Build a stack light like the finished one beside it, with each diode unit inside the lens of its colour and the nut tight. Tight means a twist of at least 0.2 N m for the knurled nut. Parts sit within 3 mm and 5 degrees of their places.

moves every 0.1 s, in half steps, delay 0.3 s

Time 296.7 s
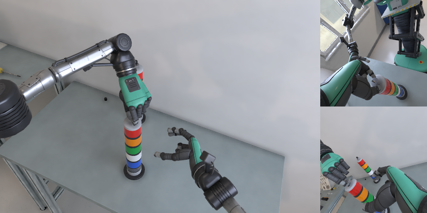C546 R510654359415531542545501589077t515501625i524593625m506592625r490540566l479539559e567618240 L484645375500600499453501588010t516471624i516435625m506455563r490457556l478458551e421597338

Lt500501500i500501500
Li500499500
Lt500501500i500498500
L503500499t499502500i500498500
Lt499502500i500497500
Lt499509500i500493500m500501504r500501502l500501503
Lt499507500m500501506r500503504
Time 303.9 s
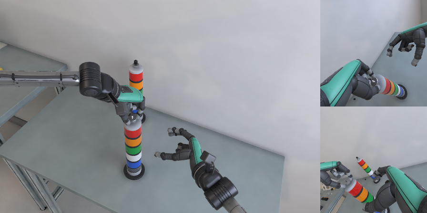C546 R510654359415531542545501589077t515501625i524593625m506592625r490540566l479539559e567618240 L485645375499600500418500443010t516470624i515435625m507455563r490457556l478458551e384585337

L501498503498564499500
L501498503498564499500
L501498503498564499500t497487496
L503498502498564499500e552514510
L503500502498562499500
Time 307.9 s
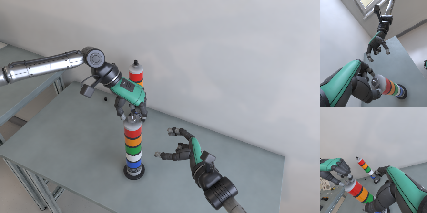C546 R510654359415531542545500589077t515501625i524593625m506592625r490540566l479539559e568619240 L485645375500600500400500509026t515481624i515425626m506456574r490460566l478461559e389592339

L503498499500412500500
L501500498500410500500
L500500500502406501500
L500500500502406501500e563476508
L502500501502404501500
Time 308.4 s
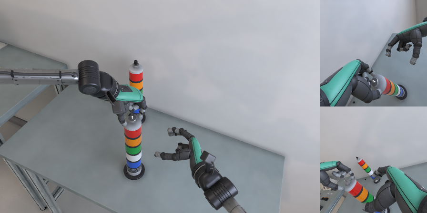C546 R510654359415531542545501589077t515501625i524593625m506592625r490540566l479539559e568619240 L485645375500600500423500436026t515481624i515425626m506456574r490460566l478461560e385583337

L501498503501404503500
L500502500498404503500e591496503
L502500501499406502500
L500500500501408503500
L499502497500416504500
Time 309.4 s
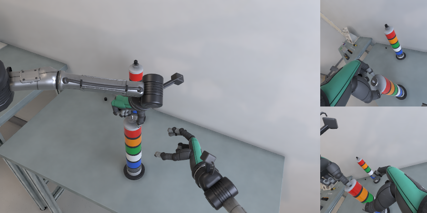C546 R510654359415531542545501589077t515501625i524593625m506592625r490540566l479539559e568619240 L485645375500600501563500423026t515481624i515425626m506456574r490460566l478461560e421580336

L498500499500500500500
hold
Lt500495500i500505500
hold
Lt500495500i500505500
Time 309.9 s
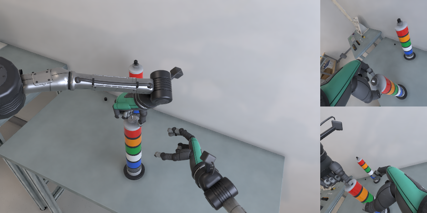C546 R510654359415531542545501589077t515501625i524593625m506592625r490540566l479539559e568619240 L485645375500600500580500440026t515481624i515425626m506456574r490460566l478461560e425581335

Lt500496500i500506500
Lt500496500
Lt500496500i500506500
Lt499495500i499501500
Lt499495500
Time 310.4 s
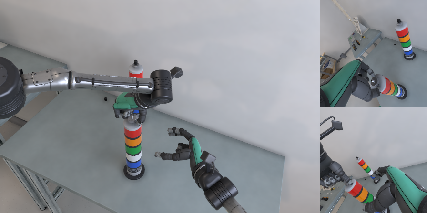C546 R510654359415531542545501589077t515501625i524593625m506592625r490540566l479539559e568619240 L485645375500600500580500440017t515476625i516431626m506456574r490460566l478461560e425581335

Lt500500499i500503499
Lt501496499i501509498m500500499
Lt501491497i502514496m501500497r500500497l501499498
Lt501487497i502516496
L501500498500504500500m500500497r500500497l501499497
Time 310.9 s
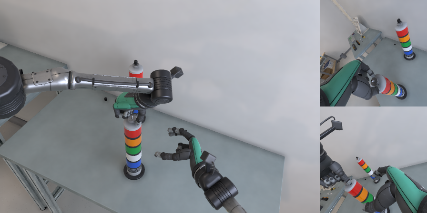C546 R511654359415531542545501589077t515501625i524593625m506592625r490540566l479539559e568619240 L485645375500600500580500440012t515471624i515433626m506456574r490460566l478461560e425581335

L501500498500516500500m500500497r500500497
L499498497500530500500m500500497l501500498
L499500497500542500500m500500497r500500497l500500498
L500500500500550500500
L500498500500556500500m500500497r500499497l500500498
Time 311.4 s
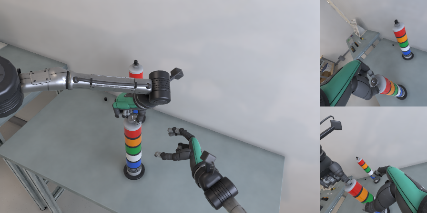C546 R511654359415531542545501589077t515501625i524593625m506592625r490540566l479539559e568619240 L485645375499600500575501434010t516470624i515435626m507456570r490460562l479460556e424581336

L498498499500562500500
L499498497500564500500t499488496m500500497r500499498l500499498
L501498498500562500500e441492502
L500498500498562499500m500499498r500499498l500499498
L498498499498562499500
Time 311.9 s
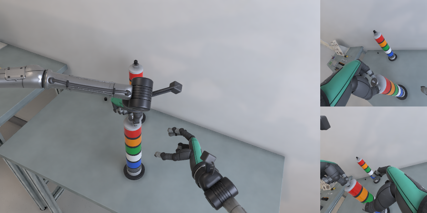C546 R511654359415531542545501589077t515501625i524593625m506592625r490540566l479539559e568619240 L485645375499600500534501406010t516471624i515435626m507456566r490459558l478460553e413579338

L498498499501564498500e441502497
L498498499501564498500m500500499r500498499
L498498499498562499500
L500498500498562499500
L500498500500564500500
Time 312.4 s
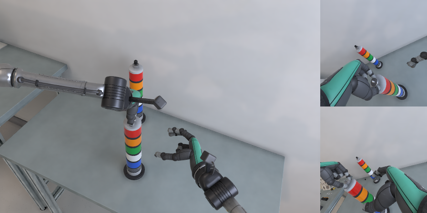C546 R511654359415531542545501589077t515501625i524593625m506592625r490540566l479539559e568618240 L485645375499600501477501403011t515471624i515436626m507455563r490458556l478459551e398578338

L498498499501564498500
L499498502498562499500
L499498502498562499500e483512497
L499498502498562499500
L499498502498562499500
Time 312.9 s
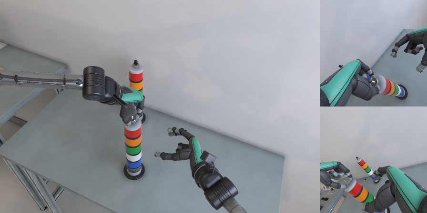C546 R510654359415531542545501589077t515501625i524593625m506592625r490540566l479539559e567618240 L485645375500600501428500431011t515471624i515436626m507455563r490457555l478459551e386582337

L499496502498564499500
L499498502498564499500
L499498502498564499500
L501498503498564499500
L501498503498564499500
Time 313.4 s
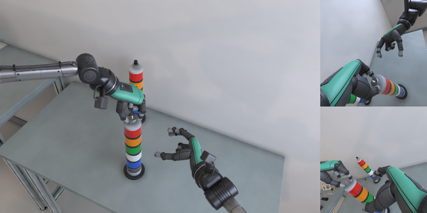C546 R510654359415531542545501589077t515501625i524593625m506592625r490540566l479539559e568619240 L485645375500600501402500481011t516472624i515436626m507455563r490457555l478459551e384587337

L499498502500564500500e552514510
L499498502499564502500
L499498502497562501500
L500500500497562501500
L500498500499562502500
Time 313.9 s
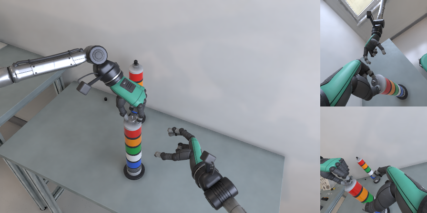C546 R510654359415531542545501589077t515501625i524593625m506592625r490540566l479539559e568618240 L484645375501600501405500532011t517471624i515436626m507455563r490457555l478459551e393594340

L502498501499558502500t497487497
L500498500499548502500
L501498498499538502500
L501500498499526502500
L501500498499514502500
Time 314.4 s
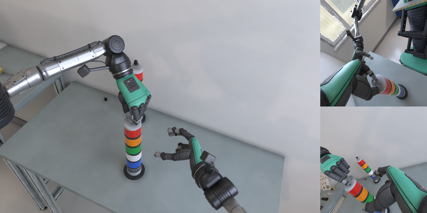C546 R510654359415531542545501589077t515501625i524593625m506592625r490540566l479539559e568618240 L484645375501600500440500580011t517471624i515436626m507455563r490457555l478459551e412596340

hold
hold
Lt499490497i502511497
Lt500496499i501504499
Lt500501500i500499500
